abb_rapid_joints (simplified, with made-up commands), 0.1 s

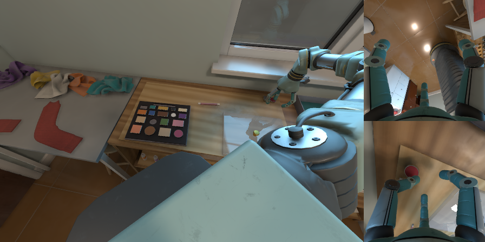R joints 49 94 -79 63 -94 76 -4, 245 -752 50, 0 0 -100, -61 79 0, 54, tips 0 -19 147, 37 21 147, -37 21 147. L joints 131 70 -111 86 -131 139 -83, 425 509 343, -1 0 -100, 70 -71 0, 142, tips 0 82 147, 71 -41 147, -71 -41 147. Torso joints 354. Base. Head -34 54. Camera 84 -41 599, 48 -32 -81, -56 -83 0
T_ROB_R: MoveAbsJ [48.8,93.7,-79.2,62.7,-93.8,75.9,-3.7], v10, fine, tool0;
T_ROB_R: g_MoveTo 54.1;
T_ROB_R: Set_thumb [0.0,-19.3,146.7];
T_ROB_R: Set_index [37.2,21.4,146.6];
T_ROB_R: Set_middle [-37.2,21.3,146.9];
T_ROB_L: MoveAbsJ [130.5,69.9,-111.3,85.6,-130.6,138.5,-83.2], v10, fine, tool0;
T_ROB_L: g_MoveTo 142.1;
T_ROB_L: Set_thumb [0.0,82.0,146.6];
T_ROB_L: Set_index [71.1,-41.0,146.5];
T_ROB_L: Set_middle [-71.1,-41.0,146.5];
Set_torso [354.2];
Set_base [0.0,0.0,0.0];
Set_head [-33.8,54.2];

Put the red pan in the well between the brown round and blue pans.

T_ROB_R: g_MoveTo 50.9;
T_ROB_R: Set_thumb [0.0,-31.3,146.7];
T_ROB_R: Set_index [28.2,16.4,146.6];
T_ROB_R: Set_middle [-28.2,16.3,146.9];
Set_base [-0.1,-0.1,0.0];
